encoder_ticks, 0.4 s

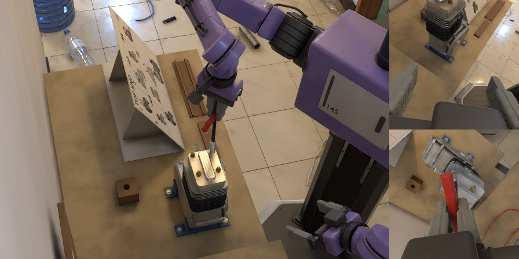R joints 136 71 72 129 73 126 2, 356 -250 450, 0 0 -100, -20 98 0, 13. L joints 106 65 70 124 -27 -53 -48, 395 63 365, -10 -80 -59, -99 13 0, 94. Torso joints 825. Base. Camera 1100 268 1592, -47 -37 -80, -66 75 5
3595,2857,2865,3511,2875,3484,2066,13,3258,2783,2846,3462,1736,1446,1507,94,825,0,0,2048

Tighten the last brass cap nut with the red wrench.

3570,2854,2893,3515,2868,3490,2692,10,3257,2783,2846,3461,1737,1446,1506,94,826,0,0,2048
